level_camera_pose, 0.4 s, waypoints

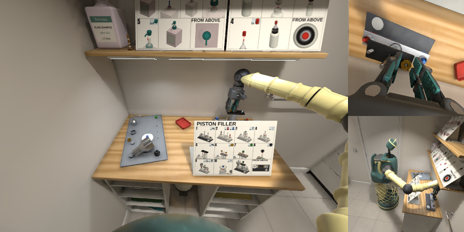R 410 467 703, 0 100 0, -100 0 3, 31. Base. Camera 642, 0 61 79, 100 0 0
R603617426500600500400500503031 B500500500

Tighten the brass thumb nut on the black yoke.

R602617426500600500400500503014
